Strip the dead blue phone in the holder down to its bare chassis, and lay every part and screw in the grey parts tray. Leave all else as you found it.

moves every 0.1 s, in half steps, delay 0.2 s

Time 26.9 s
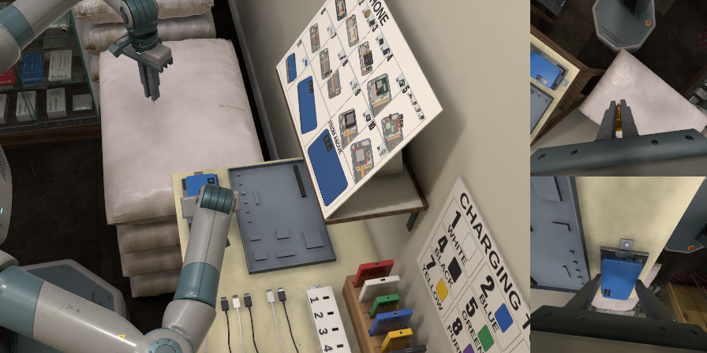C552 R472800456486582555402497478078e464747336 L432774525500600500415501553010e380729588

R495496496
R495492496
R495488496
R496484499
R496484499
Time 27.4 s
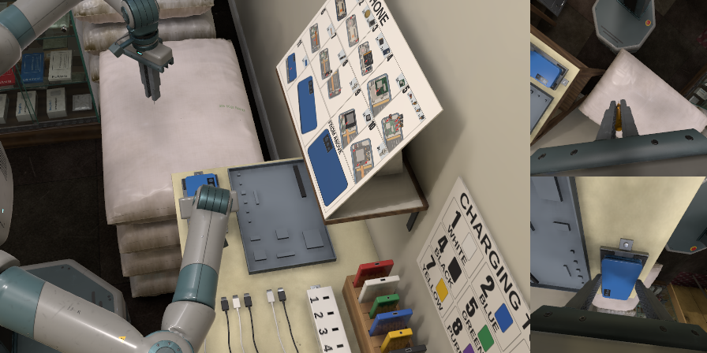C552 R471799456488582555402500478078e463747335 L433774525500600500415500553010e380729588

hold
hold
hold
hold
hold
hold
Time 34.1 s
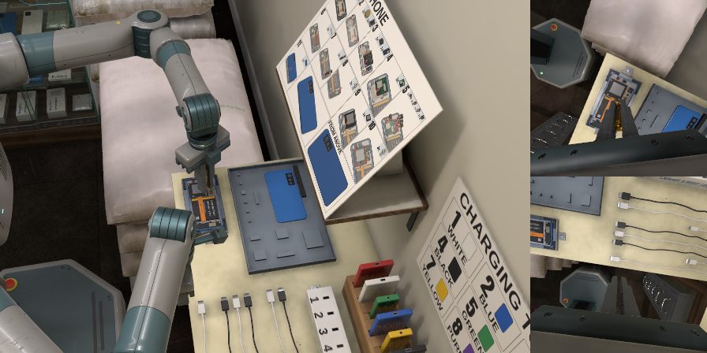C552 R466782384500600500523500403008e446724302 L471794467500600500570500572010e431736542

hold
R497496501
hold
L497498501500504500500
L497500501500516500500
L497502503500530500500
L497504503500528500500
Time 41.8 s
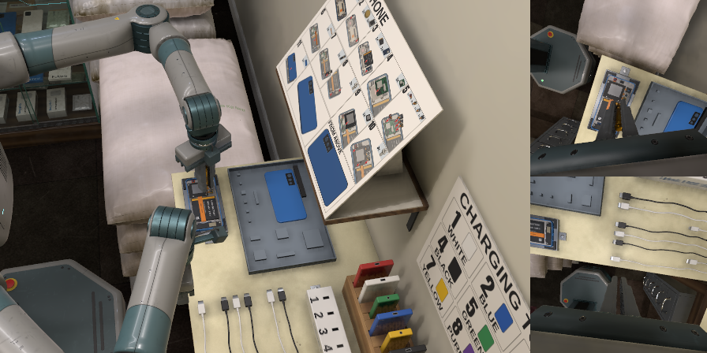C552 R466782385500600500523500403008e446723303 L471795468500600500576500565010e431732543

L497504501500354500500
L497504501500346500500
L497504501500344500500e501512496
L497504501500344500500
L498504499500344500500
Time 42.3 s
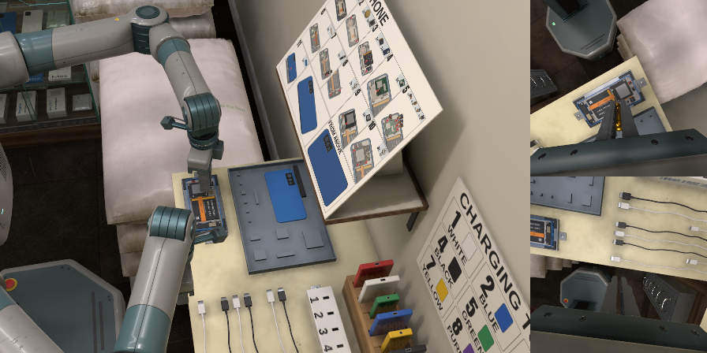C552 R466782385500600500523500403008e446723303 L471795468500600500514500599010e431733542

L498504499500344500500
L498504499500344500500e501510496
L498504499500344500500
L498504499501342498500
L498504499501342498500
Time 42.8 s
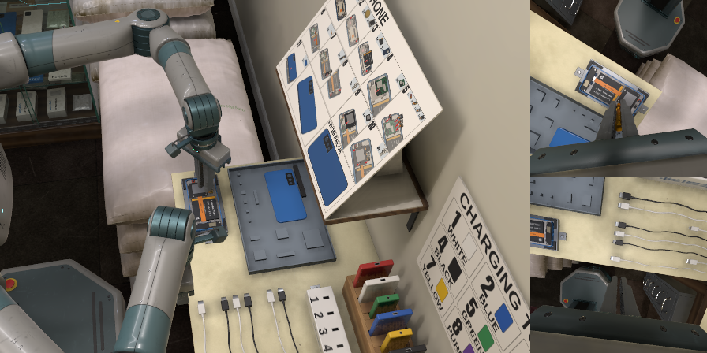C552 R466782385500600500523500403008e446723303 L471795467499600500416499554010e431735542

L500504500499342497500
L500502500498344499500e497514501
L500504500498344499500
L499504502498344499500
L499504502500344500500
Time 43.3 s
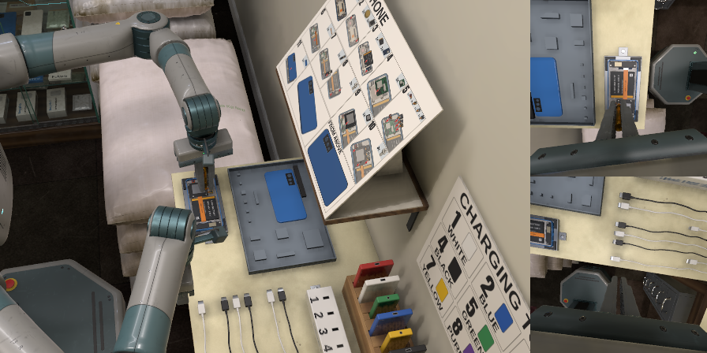C552 R466782385500600500523500403008e446723303 L471795467500600500411500454010e431736542

L497504501500344500500e501510496
L497502501500342500500
L497502501500342500500
L497502501498344499500
L497504501498344499500
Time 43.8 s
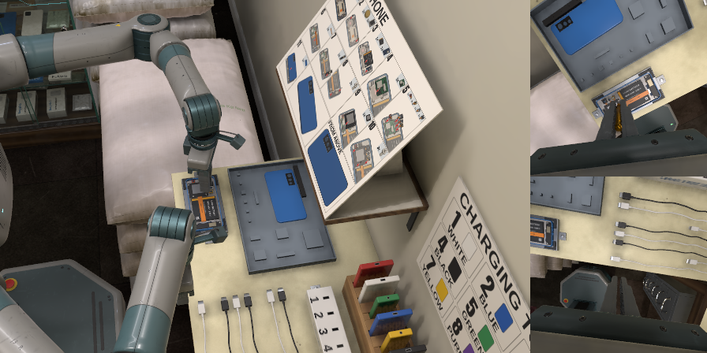C552 R466782385500600500523500403008e446723303 L471795467500600500496500400010e431738541

L497504501498344499500
L497504501500342500500
L497504501500342500500e499518496
L497504501500344500500
L497504501500352500500
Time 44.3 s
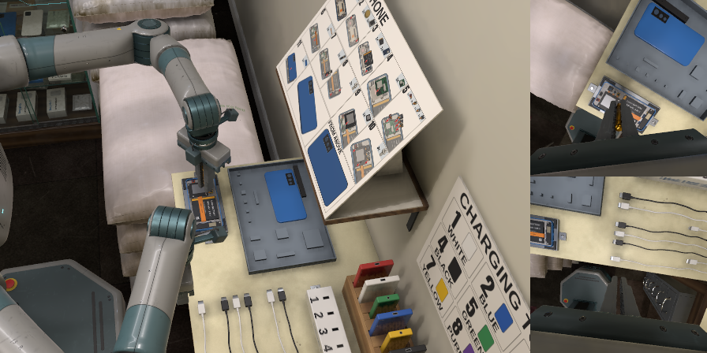C552 R466782385500600500523500403008e446723303 L471795468500600500578500437010e431741541

L497504501498390499500
L497504501498434499500
hold
hold
hold
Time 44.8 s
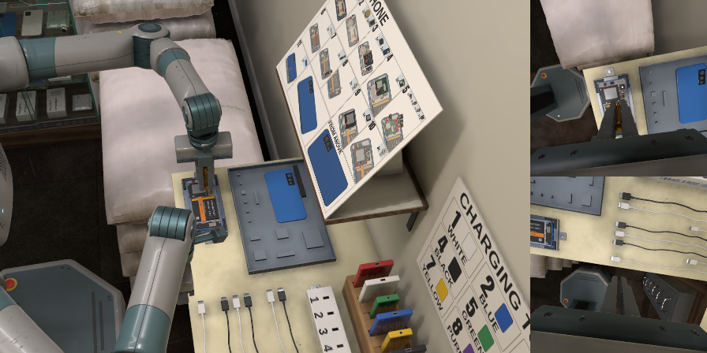C552 R466782385500600500523500403008e446723303 L471795468500600500598500520010e431744541

hold
L497500501
L497496501500506500500
L497494501500542500500
L499494502501584498500
L500494500501618498500e505456504
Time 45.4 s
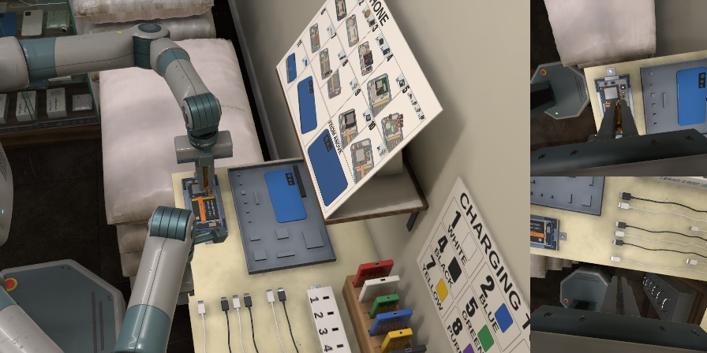C552 R466782385500600500523500403008e446723303 L471795468500600500598500520010e431744541

L500496500501634498500e504448508
L499498502500642500500
L497498501500644500500
L497498501500644500500
L497498501500644500500
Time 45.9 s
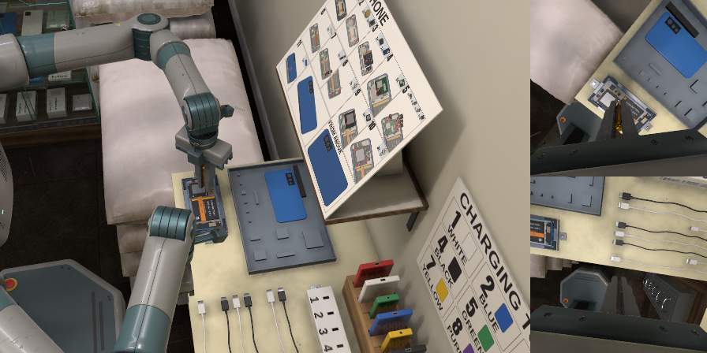C552 R466782385500600500523500403008e446723303 L471794467501600500588500452010e431738542

L497498501500644500500
L497498501500644500500e503486497
L498498499500644500500
L498498499501644498500
L498498499501644498500
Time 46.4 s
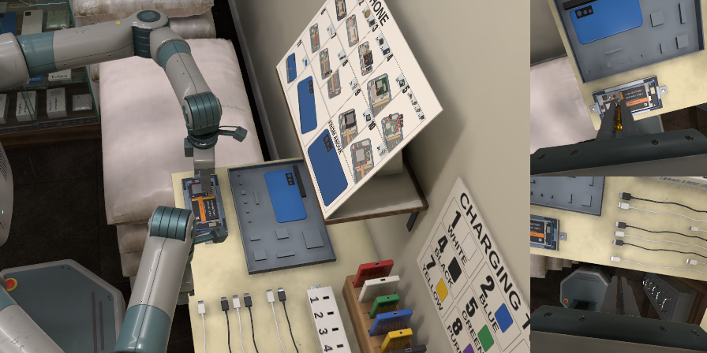C552 R466782385500600500523500403008e446723303 L471794467500600499509499400010e431736542

L497500501501644498500
L497500501500644500500
L497500501500644500500
L497498501500644500500e503488497
L496498501501644498500
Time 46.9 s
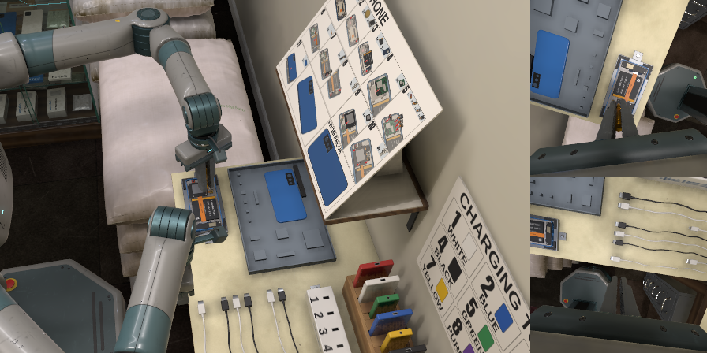C552 R466782385500600500523500403008e446723303 L471794467500600500417500445010e431734542

L496498501501646498500
L496496501501646498500
L497498503500644500500
L497498503500644500500
L497498503500644500500e500494500
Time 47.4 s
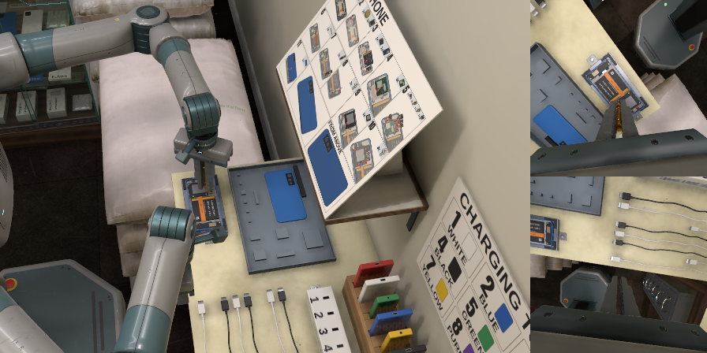C552 R466782385500600500523500403008e446723303 L471794467500600500408500539010e431733542

L497498501500644500500
L497498501500644500500
L497500501500644500500
L499500502500644500500
L499500502500644500500e499494502
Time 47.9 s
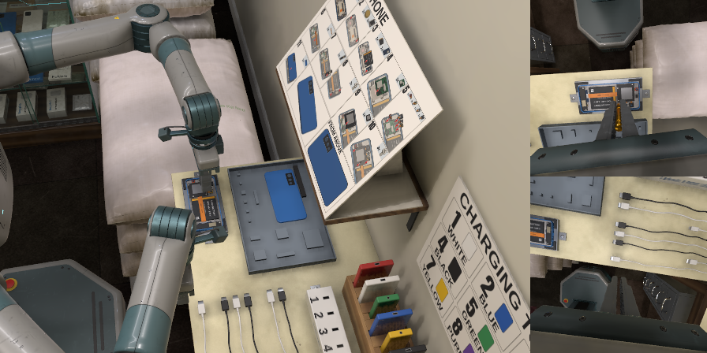C552 R466782385500600500523500403008e446723303 L471794467500600500480500598010e431731542

L499498502498644499500
L499498502498638499500
L497500503500602500500
L497504503500552500500
L497504503500480500500
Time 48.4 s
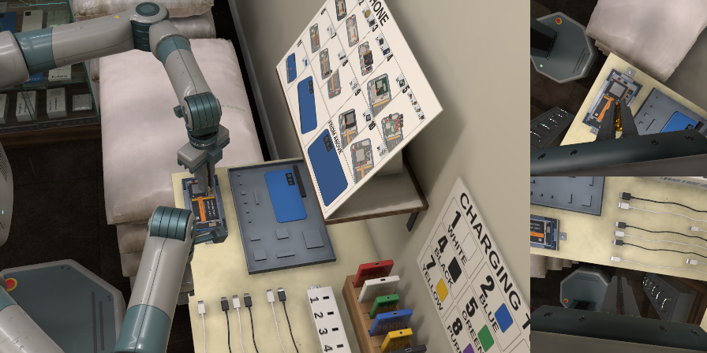C552 R466782385500600500523500403008e446723303 L471794467500600500569500572010e431731543

L497504501500418500500
L497504501500374500500e501508498
L497502501500354500500
L497502501500348500500
L498502499500346500500
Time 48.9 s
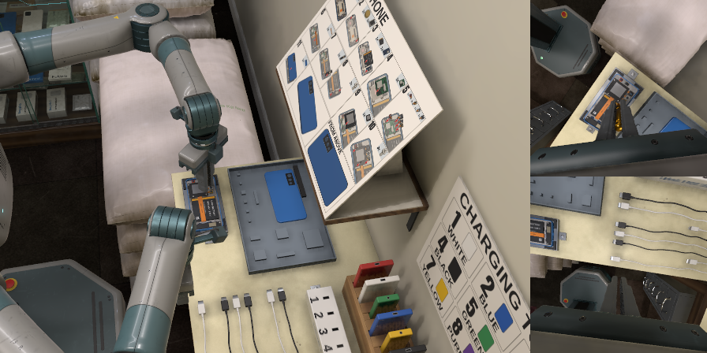C552 R466782385500600500523500403008e446723303 L471795468500600500546500589010e431731543

L498502499500344500500e501508498
L498502499500344500500
L498502499500342500500
L499502497501342498500
L501502498501344498500e501508498
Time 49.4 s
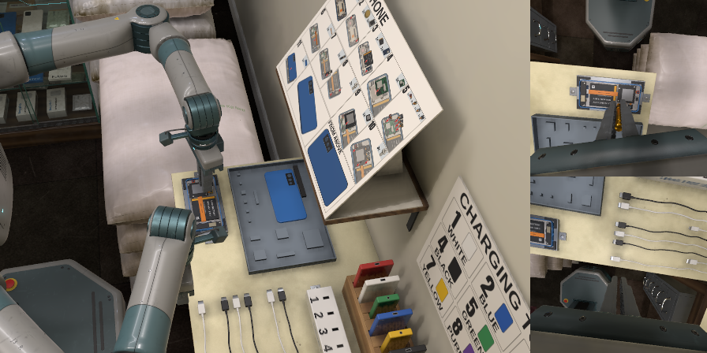C552 R466782385500600500523500403008e446723303 L471795467499600500447500585010e431732542

L500502500500344500500
L500502500498344499500
L499502502498344499500
L499500502500344500500e501510496
L499500502500344500500
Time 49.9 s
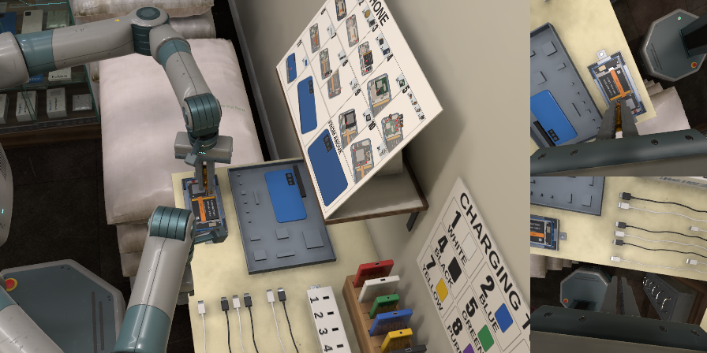C552 R466782385500600500523500403008e446723303 L471795467500600500400500497010e431734542

L500500500500342500500
L499502502500344500500
L497502501500344500500e501508496
L497502501498344499500
L497502501498344499500
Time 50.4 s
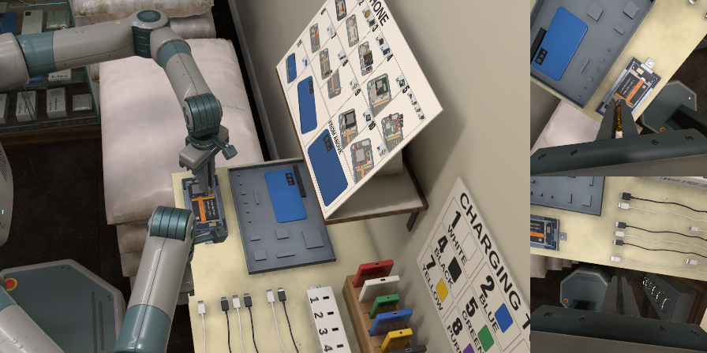C552 R466782385500600500523500403008e446723303 L472795467500600500453500412010e431735542

L497502501498344499500
L497502501500344500500
L497502501500344500500
L497502501500344500500e501510496
L497502501501344498500
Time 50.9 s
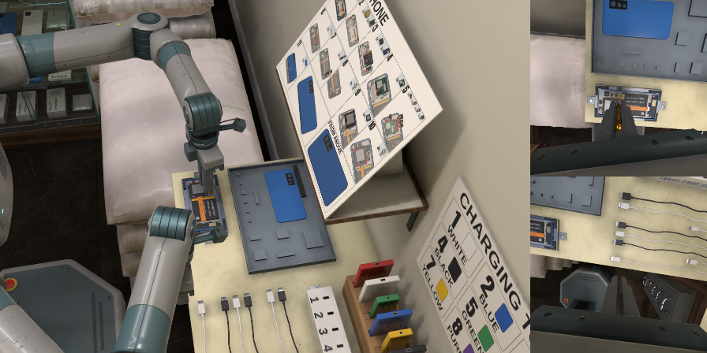C552 R466782385500600500523500403008e446723303 L471795468500600500552500415010e431737542

L498502499499344497500
L498502499499350497500
L498502499498390499500
L498502499498434499500
hold
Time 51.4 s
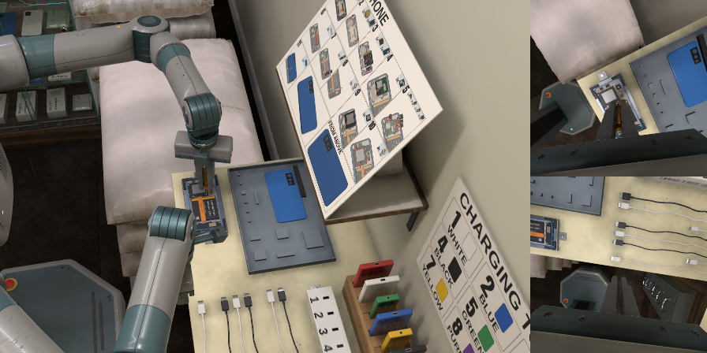C552 R466782385500600500523500403008e446723303 L471795468500600500600500500010e431739541

hold
hold
hold
L498498499
L497494501500506500500
L497494501500542500500
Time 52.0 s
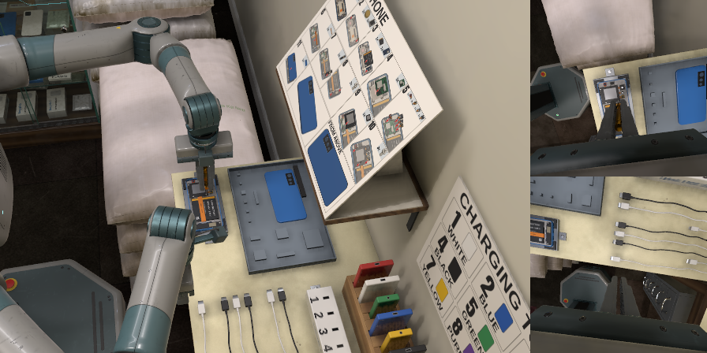C552 R466782385500600500523500403008e446723303 L471795468500600500598500520010e431740541

L497494501500586500500
L496496499500620500500e503486499
L496498499500634500500
L498498499500640500500
L498498499500642500500
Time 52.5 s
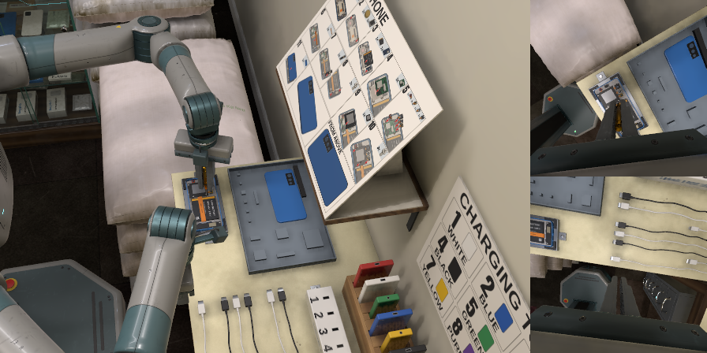C552 R466782385500600500523500403008e446723303 L471794468500600500597500476010e431740541

L498498499500644500500
L497498501500644500500e503486499
L497500501500644500500
L497500501500644500500
L498500499500644500500
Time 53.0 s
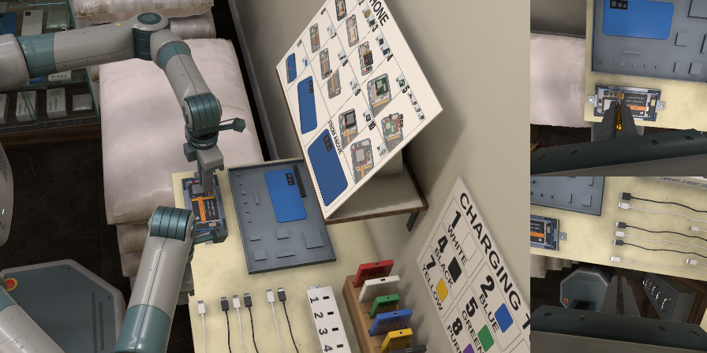C552 R466782385500600500523500403008e446723303 L471794467500600500535500406010e431737541

L498498499500644500500
L498496499500644500500
L497496501500644500500e499488504
L497498501500644500500
L497498501500644500500
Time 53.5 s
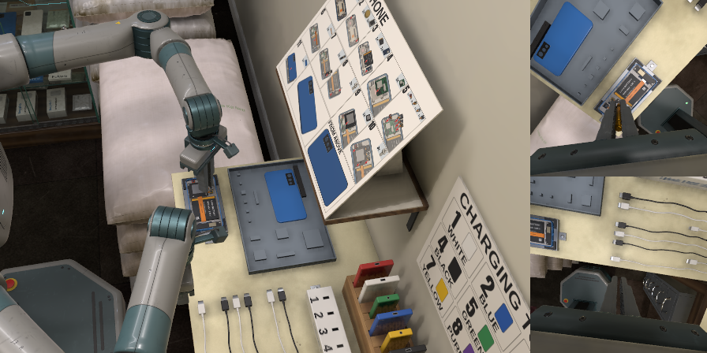C552 R466782385500600500523500403008e446723303 L471794467500600500442500418010e431736541

L497500501500644500500
L497498501498644499500
L497498501498644499500
L497498501498644499500e499494502
L497498501501644498500
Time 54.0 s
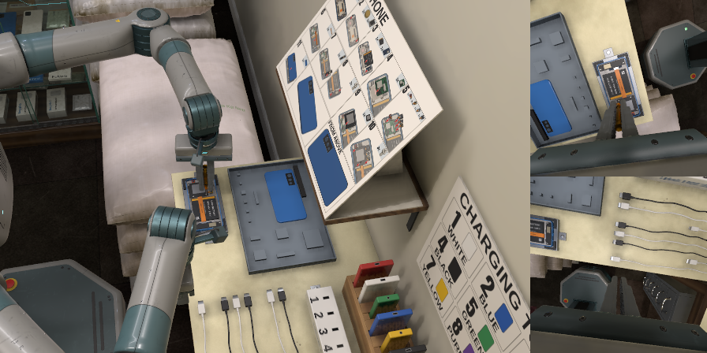C552 R466782385500600500523500403008e446723303 L471794467500600500400500492010e431734542

L497498501501644498500
L495498503501644498500
L495498503500644500500
L497498503500642500500e499494502
L497498501500642500500
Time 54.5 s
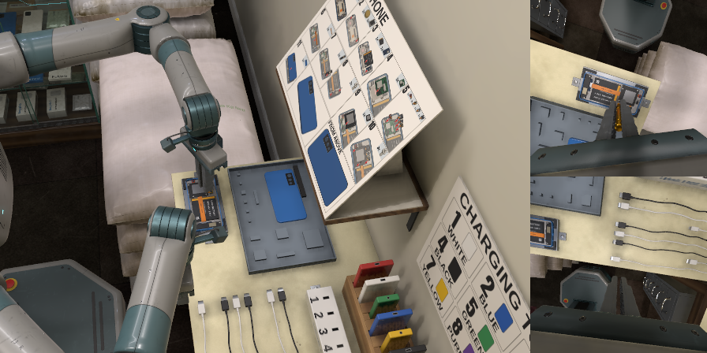C552 R466782385500600500523500403008e446723303 L471794467500600500446500584010e431733542

L497498501500644500500
L497498501500644500500
L497498501500644500500e499494502
L499500502500636500500
L499502502500600500500
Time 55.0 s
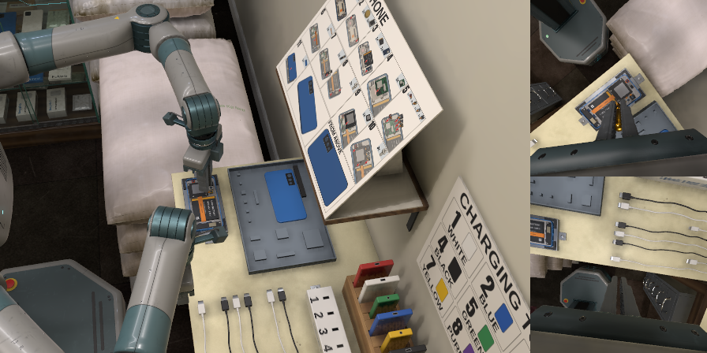C552 R466782385500600500523500403008e446723303 L471794467500600500539500592010e431732542

L497504501500552500500
L497504501500480500500
L496502501500418500500
L496502501500374500500
L496504501500354500500e501508498
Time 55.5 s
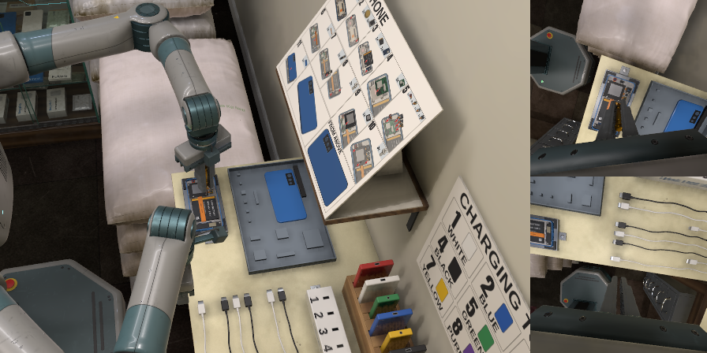C552 R466782385500600500523500403008e446723303 L471795467500600500574500568010e431731542

L497504501498348499500
L497504501498346499500
L498504499497344501500
L498502499499344502500e501508498
L498502499499344502500
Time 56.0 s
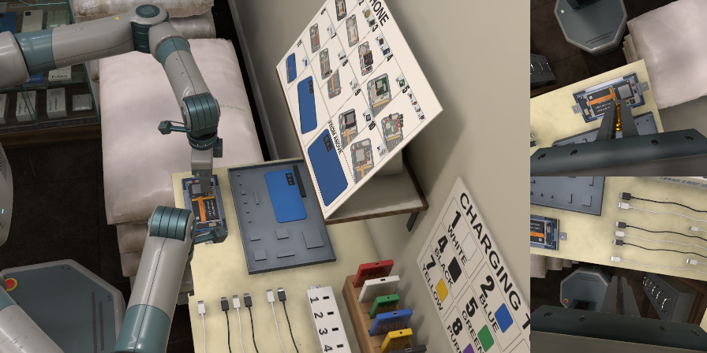C552 R466782385500600500523500403008e446723303 L471795467501600500487500599010e431732542

L498502499500344500500
L498502499500344500500
L498502499500344500500
L498502499498344499500e501510496
L498504499498342499500
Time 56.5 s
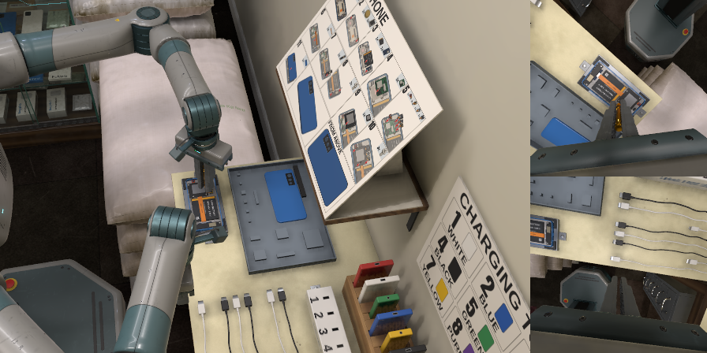C552 R466782385500600500523500403008e446723303 L471795467500600500408500538010e431733542

L498504499498342499500
L497502501498344499500
L497502501498344499500
L498502499500344500500e502512494
L497502501499344502500
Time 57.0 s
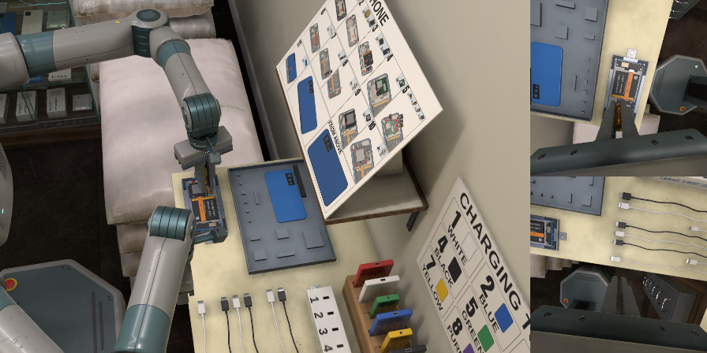C552 R466782385500600500523500403008e446723303 L471795467500600500420500439010e431735542

L499502502497344501500
L497502501498344499500
L497502501498344499500e497514501
L497502501500344500500
L497502501500342500500
